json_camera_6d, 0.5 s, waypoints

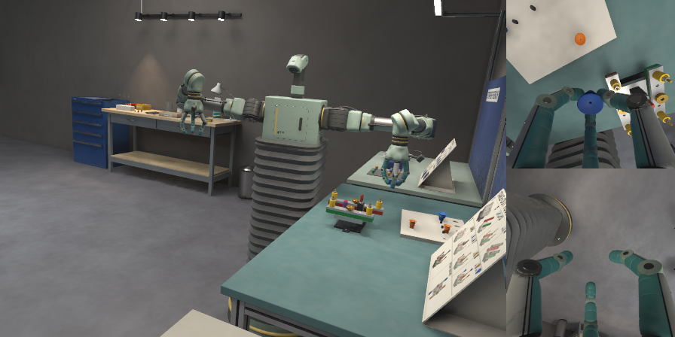R -285 -177 1751, -7 97 23, -94 -15 32, 63, tips 0 -39 147, 34 20 147, -34 20 147. L 545 55 1440, -6 97 23, -33 20 -92, 23, tips 0 19 146, 17 -10 146, -17 -10 145. Base. Camera 513, 7 -97 -23
{"right": {"position": [-0.285, -0.177, 1.751], "rotation": [-0.347, 0.188, -0.919, -0.935, -0.146, 0.323], "gripper": 0.063, "thumb": [0.000, -0.039, 0.147], "index": [0.034, 0.020, 0.147], "middle": [-0.034, 0.020, 0.147]}, "left": {"position": [0.545, 0.055, 1.440], "rotation": [0.941, 0.136, -0.310, -0.333, 0.197, -0.922], "gripper": 0.023, "thumb": [0.000, 0.019, 0.146], "index": [0.017, -0.010, 0.146], "middle": [-0.017, -0.010, 0.145]}, "base": [0.000, 0.000, 0.000]}

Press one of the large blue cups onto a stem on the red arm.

{"right": {"position": [-0.285, -0.177, 1.751], "rotation": [-0.347, 0.188, -0.919, -0.935, -0.146, 0.323], "gripper": 0.062, "thumb": [0.000, -0.040, 0.147], "index": [0.034, 0.020, 0.147], "middle": [-0.034, 0.019, 0.147]}, "left": {"position": [0.492, 0.078, 1.415], "rotation": [0.941, 0.137, -0.310, -0.332, 0.196, -0.923], "gripper": 0.008, "thumb": [0.000, 0.003, 0.137], "index": [-0.006, 0.003, 0.132], "middle": [0.004, 0.003, 0.133]}, "base": [0.000, 0.000, 0.001]}
